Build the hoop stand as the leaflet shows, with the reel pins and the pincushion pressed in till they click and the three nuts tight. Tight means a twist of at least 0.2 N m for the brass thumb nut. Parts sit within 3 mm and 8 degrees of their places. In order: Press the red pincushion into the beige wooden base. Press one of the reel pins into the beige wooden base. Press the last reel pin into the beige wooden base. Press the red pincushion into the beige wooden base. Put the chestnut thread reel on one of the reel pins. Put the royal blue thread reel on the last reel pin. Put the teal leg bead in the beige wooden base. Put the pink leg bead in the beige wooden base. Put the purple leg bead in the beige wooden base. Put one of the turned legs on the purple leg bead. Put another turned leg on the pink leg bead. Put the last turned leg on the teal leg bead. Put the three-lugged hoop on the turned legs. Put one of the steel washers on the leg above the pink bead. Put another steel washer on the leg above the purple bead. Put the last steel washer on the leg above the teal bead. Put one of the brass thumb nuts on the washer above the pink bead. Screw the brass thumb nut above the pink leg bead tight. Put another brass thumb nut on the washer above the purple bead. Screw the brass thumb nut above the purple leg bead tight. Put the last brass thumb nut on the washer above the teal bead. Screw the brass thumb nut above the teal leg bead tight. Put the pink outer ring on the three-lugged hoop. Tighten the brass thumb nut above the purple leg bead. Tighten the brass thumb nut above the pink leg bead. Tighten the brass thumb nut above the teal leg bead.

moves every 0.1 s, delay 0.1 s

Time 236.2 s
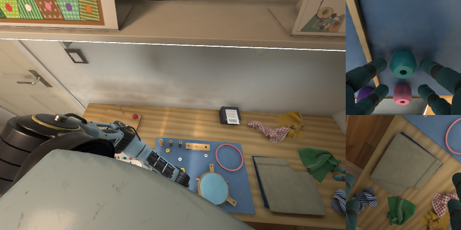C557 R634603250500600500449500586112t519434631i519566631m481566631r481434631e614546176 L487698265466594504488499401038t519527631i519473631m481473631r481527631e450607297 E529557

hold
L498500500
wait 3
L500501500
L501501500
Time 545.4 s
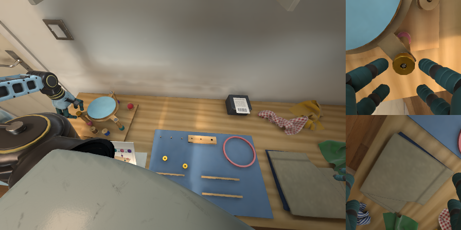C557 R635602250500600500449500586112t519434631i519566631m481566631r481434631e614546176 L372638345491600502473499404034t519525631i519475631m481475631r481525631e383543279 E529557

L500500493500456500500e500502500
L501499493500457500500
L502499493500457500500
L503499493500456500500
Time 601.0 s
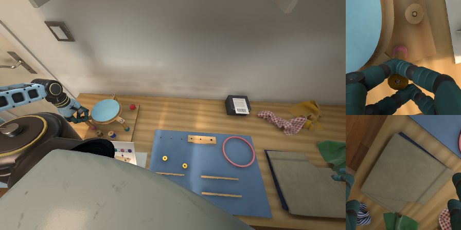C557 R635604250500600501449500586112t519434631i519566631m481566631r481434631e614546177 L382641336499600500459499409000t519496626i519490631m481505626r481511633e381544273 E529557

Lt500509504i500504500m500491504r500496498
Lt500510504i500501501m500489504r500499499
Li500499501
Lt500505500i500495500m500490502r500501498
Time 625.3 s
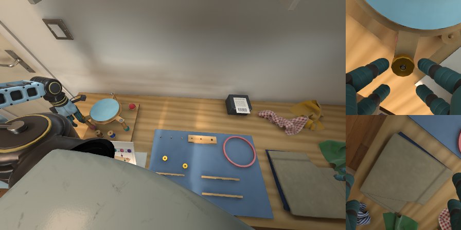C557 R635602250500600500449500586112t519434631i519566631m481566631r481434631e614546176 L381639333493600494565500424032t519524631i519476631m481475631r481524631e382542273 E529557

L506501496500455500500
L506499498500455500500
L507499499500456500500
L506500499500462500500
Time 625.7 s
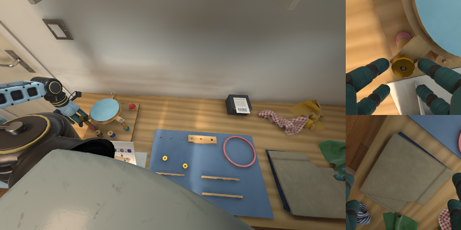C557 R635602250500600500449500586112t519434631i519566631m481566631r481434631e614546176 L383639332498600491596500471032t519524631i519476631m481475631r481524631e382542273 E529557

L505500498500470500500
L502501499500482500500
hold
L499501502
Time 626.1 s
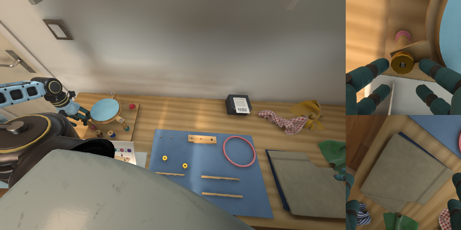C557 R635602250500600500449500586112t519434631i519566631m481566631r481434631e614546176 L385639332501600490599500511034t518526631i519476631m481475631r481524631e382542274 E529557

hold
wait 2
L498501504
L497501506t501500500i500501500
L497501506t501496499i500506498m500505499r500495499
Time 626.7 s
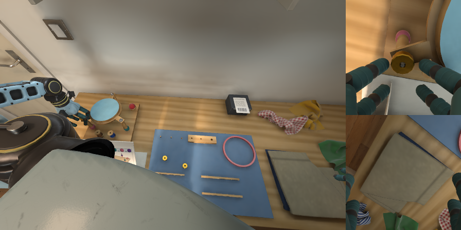C557 R635602250500600500449500586112t519434631i519566631m481566631r481434631e614546176 L385639332502600490599499513034t518526631i519476631m481475631r481524631e382542274 E529557

L497502504t501493499i500511497m500510498r500490498
Lt500490497i500515495m500514496r500486496
Lt500491498m500512497r500488497
L500501499500500500500t500498501i500500502m500500502r500500502
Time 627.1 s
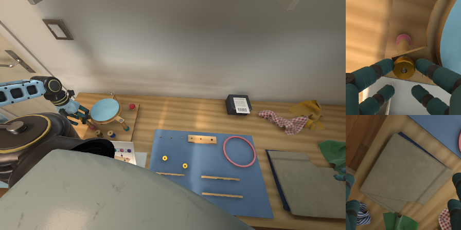C557 R635602250500600500449500586112t519434631i519566631m481566631r481434631e614546176 L385639333502600491599499513021t519520630i519483629m481483629r481516629e382542274 E529557

Lt500505502i500493503m500498503r500502503
Lm500499503r500502503
Li500497501r500498502
Lm500504501r500496501
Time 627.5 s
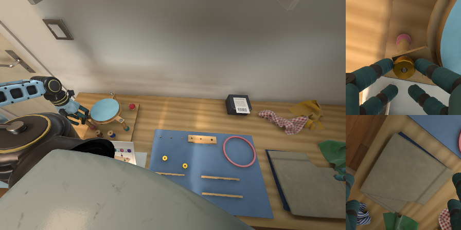C557 R635602250500600500449500586112t519434631i519566631m481566631r481434631e614546176 L385639333502600491599499513025t519521630i519480631m481486631r481514630e382542274 E529557

Lm500505500r500495500
Lt500501501m500505500r500494500
Lm500505500r500494500
Lm500505500r500495500
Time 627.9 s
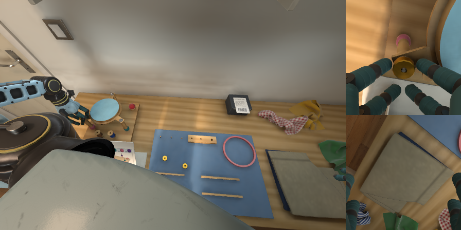C557 R635602250500600500449500586112t519434631i519566631m481566631r481434631e614546176 L385638333502600491599499513028t519523631i519479631m481490631r481509631e382542274 E529557

L499502500t500498500i500504499m500503499r500497499
Lt500493498i500511497m500508496r500491495
Lt500489497i500516495m500513493r500486492
Lt500490497i500515495m500514493r500486493
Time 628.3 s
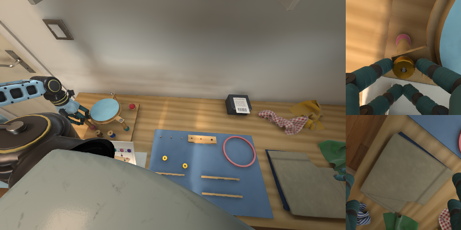C557 R635602250500600500449500586112t519434631i519566631m481566631r481434631e614546176 L385638334502600491599499513023t519521631i519482631m481493631r481505631e382542274 E529557

Lt500494498i500510496m500511494r500489494
L500501498t500499500i500503499m500502498r500499498
L500501497t500504501i500495501m500489500r500513501
L500501497t500506502i500491502m500483501r500519502
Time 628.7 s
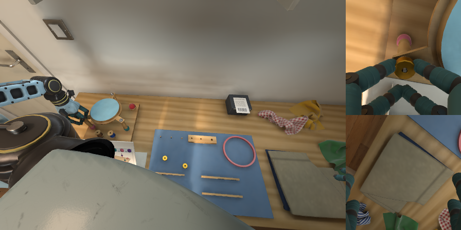C557 R635602250500600500449500586112t519434631i519566631m481566631r481434631e614546176 L385639333502600491599499513015t519517629i519486629m481495630r481503629e382542274 E529557

Lt500499502i500500502m500493502r500509502
Lt500497501i500503501m500503501r500496501
Lt500496500i500505500m500504500r500495500
Lt500494500i500506500m500506500r500494500
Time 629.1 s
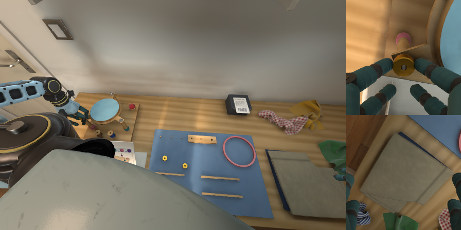C557 R635602250500600500449500586112t519434631i519566631m481566631r481434631e614546176 L385638333502600491599499513022t519520631i519481631m481485631r481515632e382542273 E529557

Li500506500m500506500r500494500
Lt500495500i500507500r500494500
Li500507499m500506500r500494500
Lt500496499i500506498m500503499r500497499
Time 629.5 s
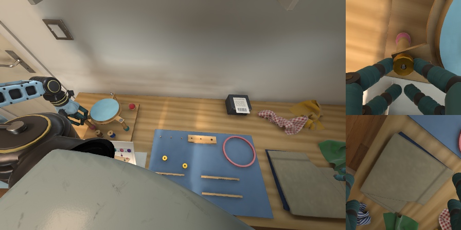C557 R635602250500600500449500586112t519434631i519566631m481566631r481434631e614546176 L385638333502600491599499513017t519517632i519483632m481491631r481508632e381542273 E529557

Lt500492497i500512495m500509496r500491496
Lt500488496i500517493m500513493r500486493
Lt500487496i500518493m500514493r500486493
Lt500488496r500487493
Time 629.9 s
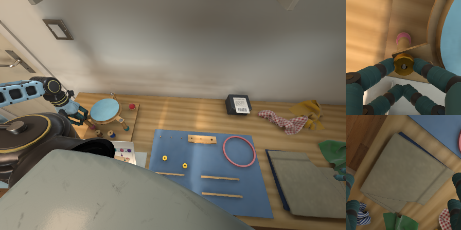C557 R635602250500600500449500586112t519434631i519566631m481566631r481434631e614546176 L385638333502600491599499513013t519515631i519486631m481495630r481504631e382542274 E529557

hold
Lm500512494
hold
hold
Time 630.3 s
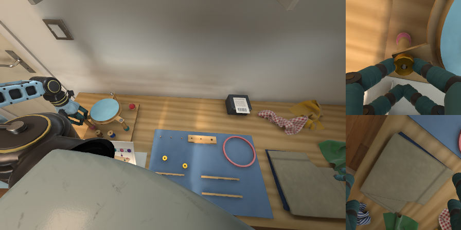C557 R635602250500600500449500586112t519434631i519566631m481566631r481434631e614546176 L385638333502600491599499513013t519515631i519486631m481496630r481504631e382542273 E529557

hold
hold
hold
L497503500500507500500e499504499
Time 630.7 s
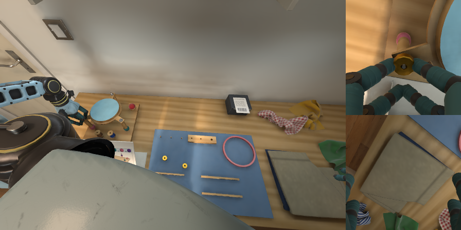C557 R635602250500600500449500586112t519434631i519566631m481566631r481434631e614546176 L385638333502600491599499513013t519515631i519486631m481495630r481504630e381542274 E529557

L497503500500514500500
L496503499499519500500
L496503500499520500500
L497503500499514500500
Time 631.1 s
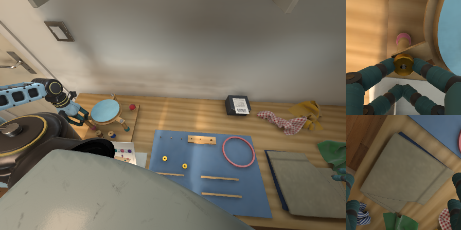C557 R635604250500600501449500586112t519434631i519566631m481566631r481434631e614546176 L384640333500600491600500499013t519515631i519486632m481495630r481503630e381544273 E529557

hold
hold
hold
hold
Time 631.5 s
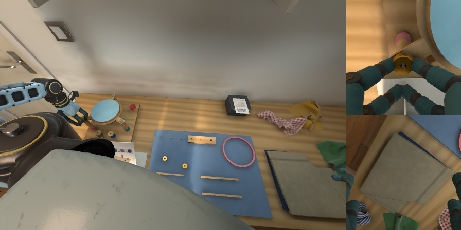C557 R635604250500600500449500586112t519434631i519566631m481566631r481434631e614546176 L384640333499600491599499487013t519515631i519485632m481494631r481503630e381544273 E529557

hold
hold
hold
hold
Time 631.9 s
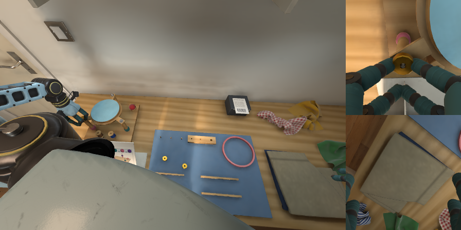C557 R635604250500600501449500586112t519434631i519566631m481566631r481434631e614546177 L384640333499600491599500487013t519514631i519485632m481493631r481502630e381544273 E529557

hold
hold
L498504500500501500500r500490495
L497504500500507500500
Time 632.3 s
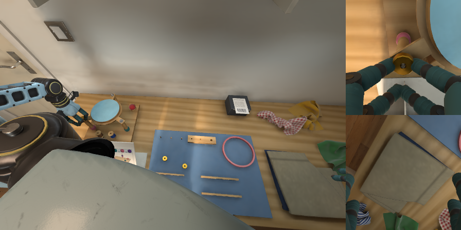C557 R635604250500600500449500586112t519434631i519566631m481566631r481434631e614546176 L384640332499600491599500487013t519514631i519485632m481493631r481501629e381544273 E529557

L496503501499514500500
L496503502499519500500m500515492
L496503502499520500500
L497503501499514500500
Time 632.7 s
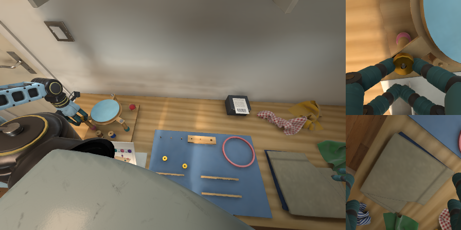C557 R635604250500600500449500586112t519434631i519566631m481566631r481434631e614546176 L383640333498600491596500474013t519515631i519486632m481493632r481501629e381544274 E529557

L497503501
L498503501
hold
L499503500500500500500
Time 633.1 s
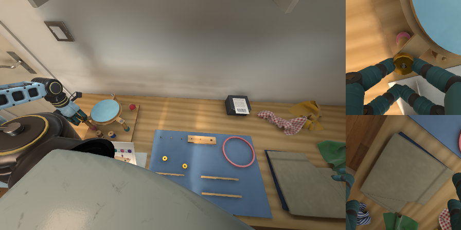C557 R635604250500600500449500586112t519434631i519566631m481566631r481434631e614546176 L382640333497600491592499462013t519515631i519486632m481493631r481501629e381544274 E529557

hold
hold
hold
hold
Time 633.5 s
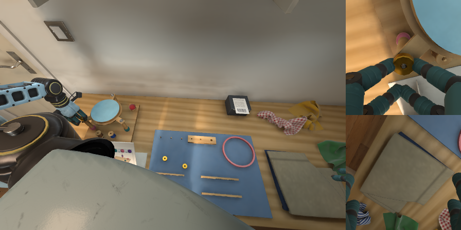C557 R635604250500600500449500586112t519434631i519566631m481566631r481434631e614546176 L382640333497600492593500462013t519515631i519486632m481493631r481502629e382543273 E529557

hold
hold
hold
hold
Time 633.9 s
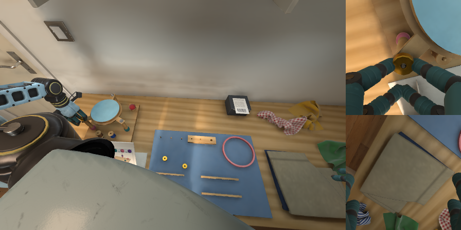C557 R635604250500600500449500586112t519434631i519566631m481566631r481434631e614546176 L382640333497600492593500462013t519515631i519486632m481495630r481503630e381543273 E529557

L497502501500508500500
L496503502500515500500r500487493
L495502503499520500500
L496502503499519500500
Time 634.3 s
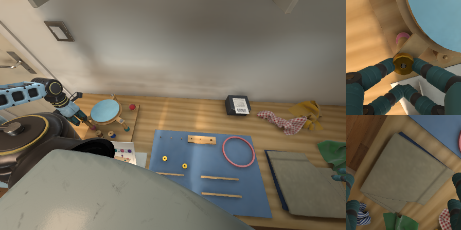C557 R635604250500600500449500586112t519434631i519566631m481566631r481434631e614546176 L382640333496600492589500455013t519515631i519486632m481496630r481504631e381543274 E529557

L497502502499513500500
L498502502500507500500
hold
hold
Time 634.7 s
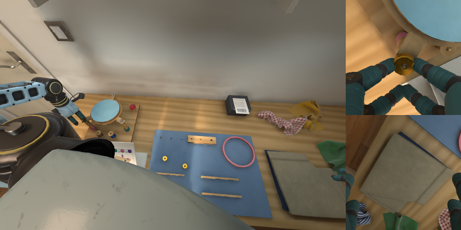C557 R635604250500600500449500586112t519434631i519566631m481566631r481434631e614546176 L381640333495600492580499440013t519515631i519486632m481497629r481504631e382543274 E529557

hold
L498502501500506501500
L498503501500511501500e500503501
L498502501500510500500
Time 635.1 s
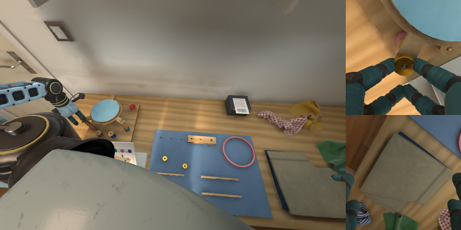C557 R635604250500600500449500586112t519434631i519566631m481566631r481434631e614546176 L381640333495600493578499438013t519516631i519486632m481497629r481506631e382543274 E529557

hold
hold
Lm500510495
hold
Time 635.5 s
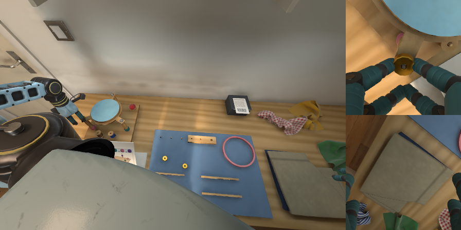C557 R635603250500600500449500586112t519434631i519566631m481566631r481434631e614546176 L381640334495600493573499431013t519515631i519486632m481498629r481506631e382543274 E529557

hold
hold
hold
hold
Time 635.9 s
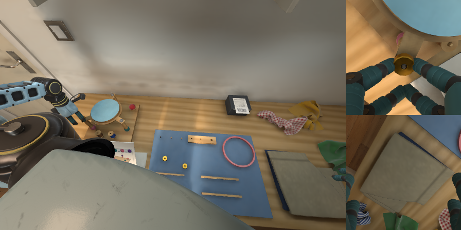C557 R635603250500600500449500586112t519434631i519566631m481566631r481434631e614546176 L381640333494600493573499431013t519515631i519486632m481498629r481506631e382543273 E529557

L499502501499506501500
L498502502500511501500
L498502501500510500500
hold
